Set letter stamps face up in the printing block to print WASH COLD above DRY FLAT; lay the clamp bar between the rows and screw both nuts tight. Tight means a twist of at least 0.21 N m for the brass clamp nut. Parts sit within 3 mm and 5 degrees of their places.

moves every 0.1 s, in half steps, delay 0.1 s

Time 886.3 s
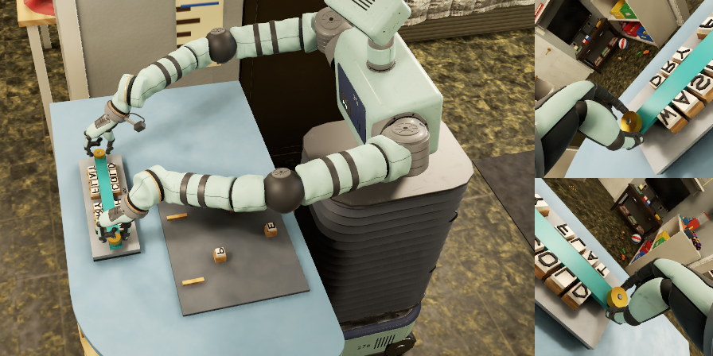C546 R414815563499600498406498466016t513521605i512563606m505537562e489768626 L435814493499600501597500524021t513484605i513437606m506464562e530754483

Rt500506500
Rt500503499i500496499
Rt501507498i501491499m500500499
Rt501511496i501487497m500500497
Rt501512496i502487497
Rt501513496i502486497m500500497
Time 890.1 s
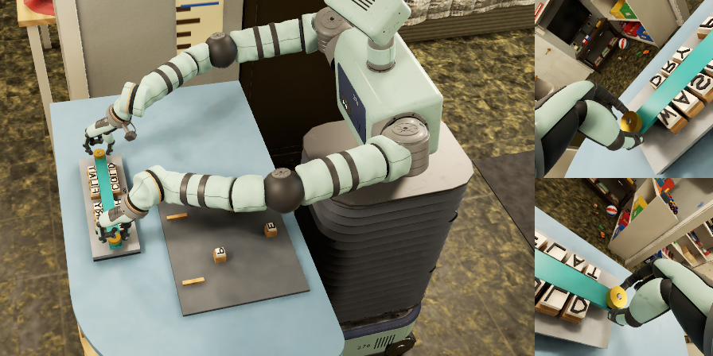C546 R414815564499600499400499500019t509520604i513565605m505538552e489767620 L435815493499600501597500524021t513484605i513437606m506464562e530754483

Rt503496500i500498500m500500505
Ri499498500m500500505
Rm500500505
hold
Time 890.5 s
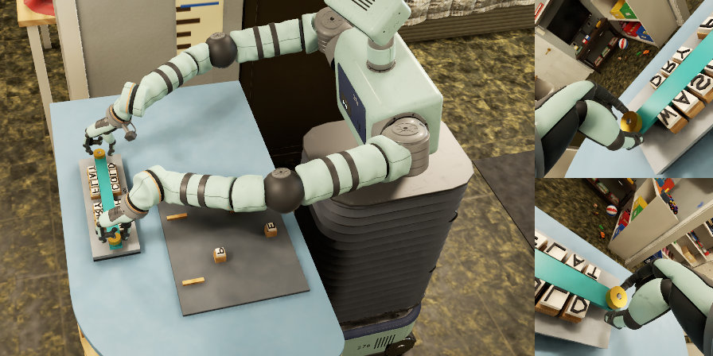C546 R414815564499600499400499500023t512515604i513564605m505537558e489767620 L435814493499600501597500524021t513484605i513437606m506464562e530754483

Rm500500503
hold
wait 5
R504496501500486500500
R504496501500462500500
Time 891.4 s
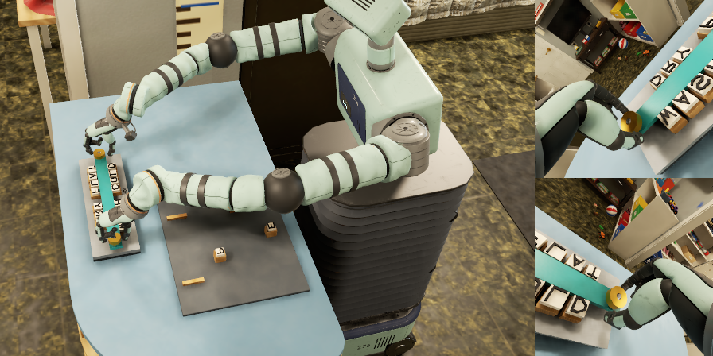C546 R414815564499600499400499500023t512515604i512564605m505537562e489767620 L435814493499600501597500524021t513484605i513437606m506464562e530754483

R503496503500446500500
R503496503500440500500
R503496503500440500500
R503496501500440500500
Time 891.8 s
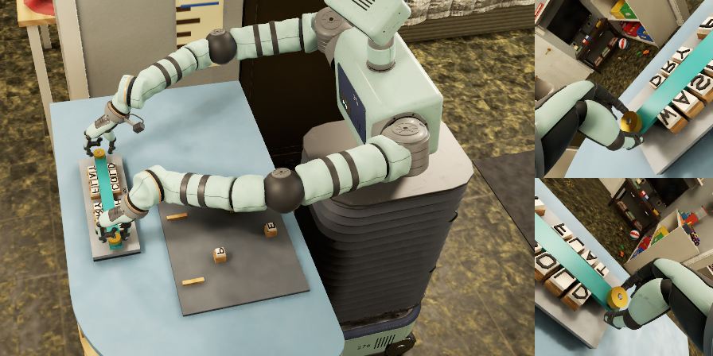C546 R414815563500600499407499464023t512515604i512564605m505537562e489768626 L435814493499600501597500524021t513484605i513437606m506464562e530754483

R503496501500454500500
R504496501498478501500
hold
hold
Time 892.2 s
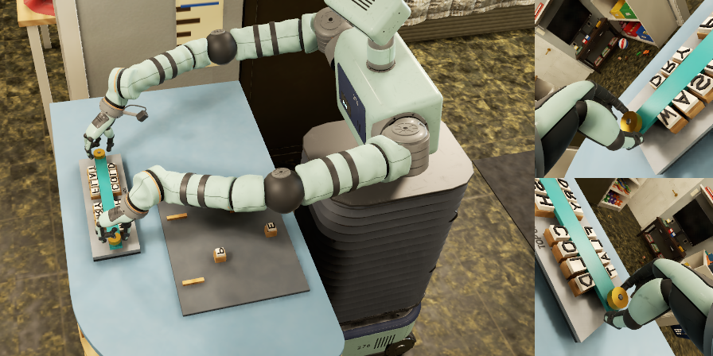C546 R414815563500600499423499436023t512515604i512564605m505537562e489769626 L435815493499600501597500524021t513484605i513437606m506464562e530754483

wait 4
Rt500505500i500494500
hold
Ri500499500
Rt501504500
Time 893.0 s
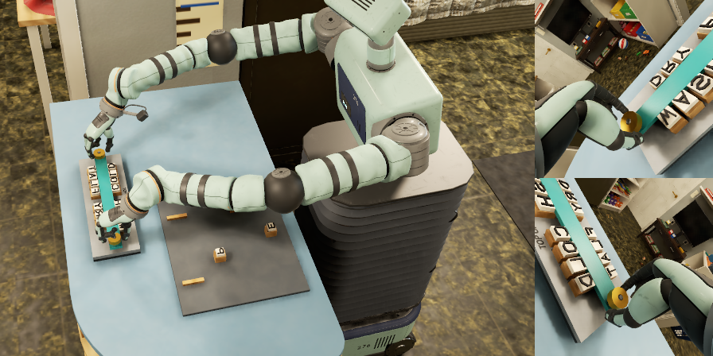C546 R414815563500600498423499436018t512519604i512562606m505537562e489769626 L435815493499600501597500524021t513484605i513437606m506464562e530754483

Rt501504500
Rt500504500
Rt500504500
Rt500504500
Rt500501499i500496499
Rt500506498i501491498m500500499
Rt501511496i502486497m500500497
Rt501513496i502485497
Rm500500497
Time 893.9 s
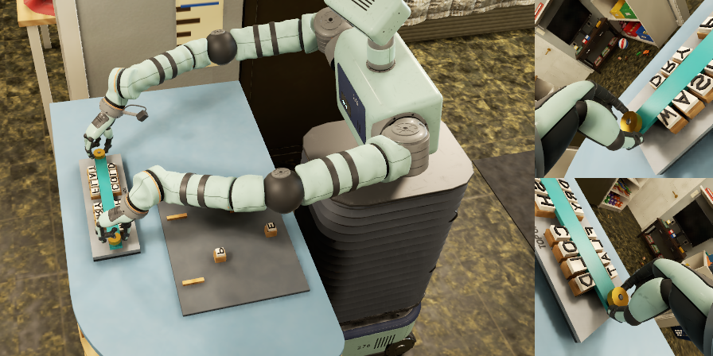C546 R414815563500600498423499436013t513524604i513562605m505537560e489769626 L435815493499600501597500524021t513484605i513437606m506464562e530754483

Rt501512497m500500497
hold
Rm500500497
hold
hold
Rm500500498
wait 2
Rm500501498
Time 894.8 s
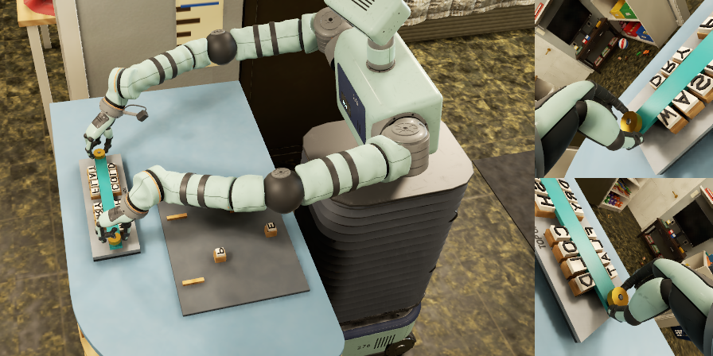C546 R414815563500600498423499436012t513524604i513561605m505537554e489769626 L435814493499600501597500524021t513484605i513437606m506464562e530753483

hold
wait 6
R507496502500514500500
R507496502500538500500
R504496501500554500500
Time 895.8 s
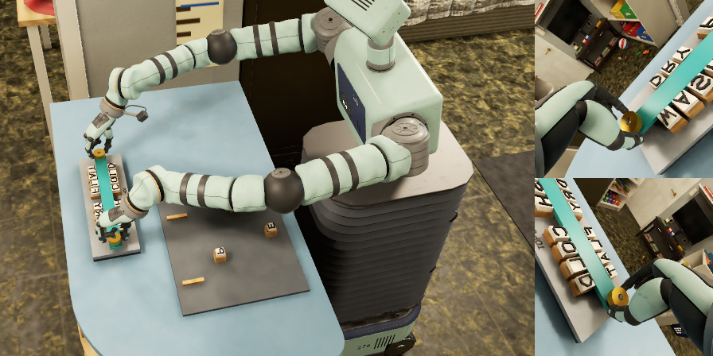C546 R414815563500600498420499440013t512524604i513562605m505538553e489769627 L435815493499600501597500524021t513484605i513437606m506464562e530753483

R503496501500560500500
R503496501500560500500
R504496501500560500500t506511497
R504496501500548500500
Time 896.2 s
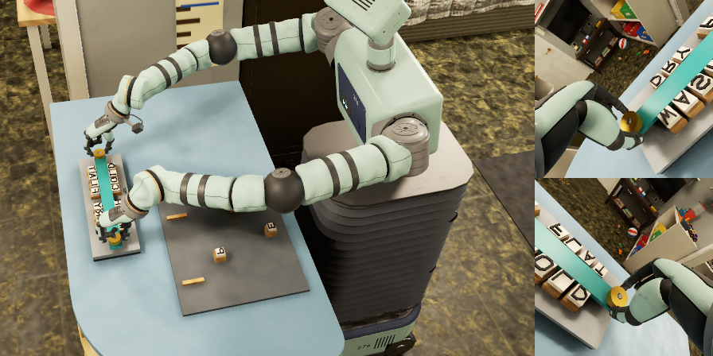C546 R413815563500600498402499479012t509525604i513561605m505538553e489768624 L435814493499600501597500524021t513484605i513437606m506464562e530754483

R506494498501522502500
hold
R505496496500500500500t508511497i501489498
hold
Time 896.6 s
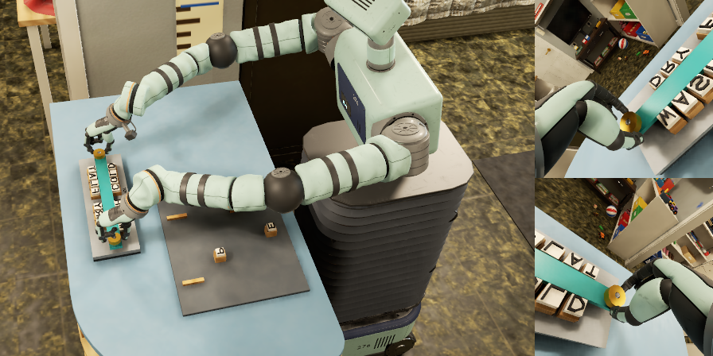C546 R413815564499600499400499500011t509525604i513559605m505538553e489768620 L435814493499600501597500524021t513484605i513437606m506464562e529754484

R505494496500500500500
R504496499t504506499i500495499
Rt499500500i500500499
Rt499499500i500501500
Rt500498500i501502500
Rt501498500i500502500
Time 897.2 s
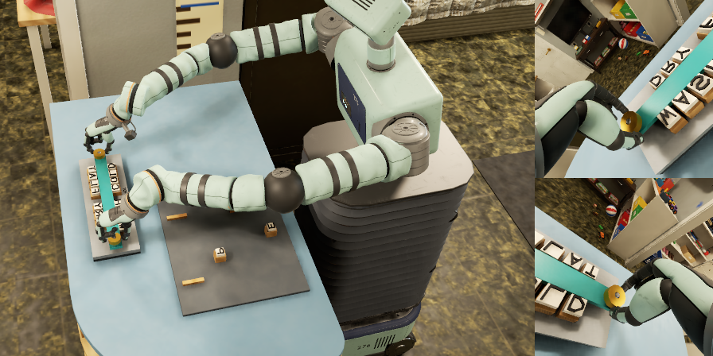C546 R413815564499600499400499500012t508524604i513560605m505538553e489768620 L435814493499600501597500524021t513484605i513437606m506464562e530754484

R504496501t501497500i500503500
Rt501496500i500504500
Ri500502500
Rt502495500m500499504
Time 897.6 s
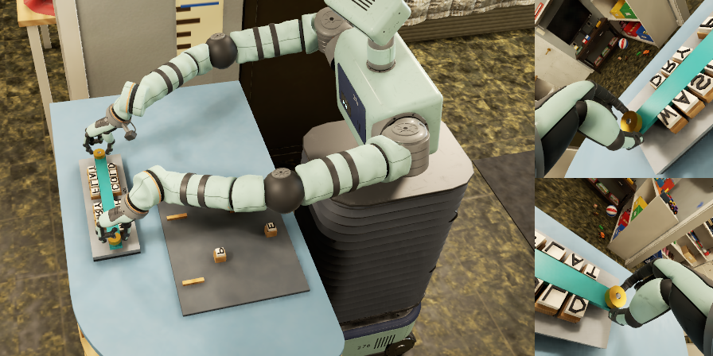C546 R413815564499600499400499500017t509521604i513563605m505538553e489768620 L435815493499600501597500524021t513484605i513437606m506464562e530754483

Ri500499500m500498506
Rt503497500m500499507
Rm500500506
hold
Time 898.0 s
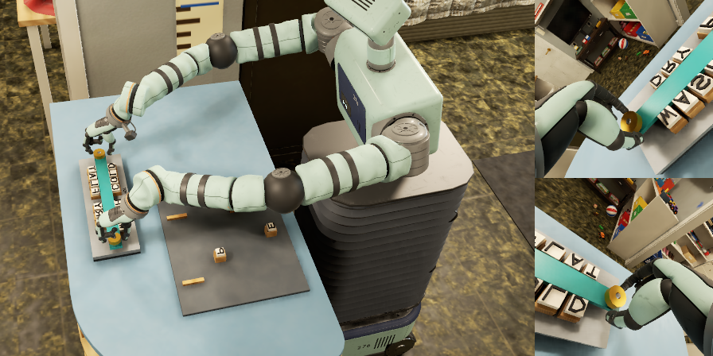C546 R413815564499600499400499500021t511516604i513564605m505536558e489768620 L435814493499600501597500524021t513484605i513437606m506464562e530754483

Rt501499500m500500503
hold
hold
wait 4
R504496501500486500500
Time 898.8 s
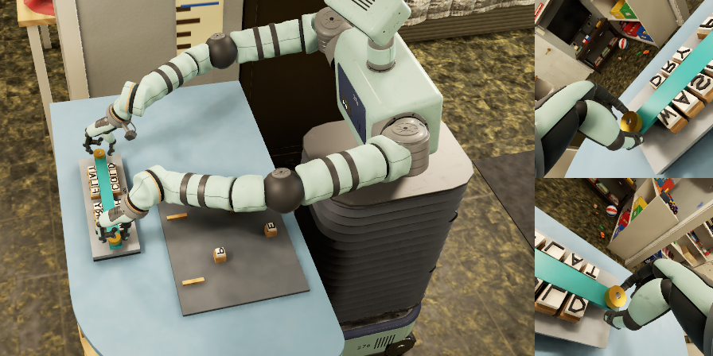C546 R413815564499600499400499500022t513515604i513563605m505536562e489768620 L435814493499600501597500524021t513484605i513437606m506464562e530754483

R507496502500462500500
R508496504500446500500
R505498503500454500500
R505496503498478501500i500499500
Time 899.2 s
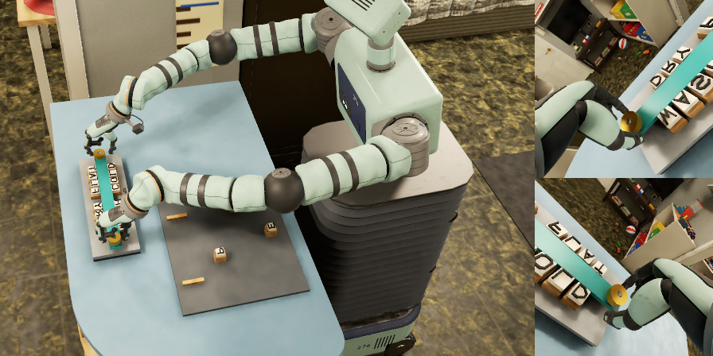C546 R414815564499600499404499471023t513515604i513565605m505536562e489769625 L435814493499600501597500524021t513484605i513437606m506464562e530754483

hold
R506496500500500500500
Ri500498500
Ri500497500
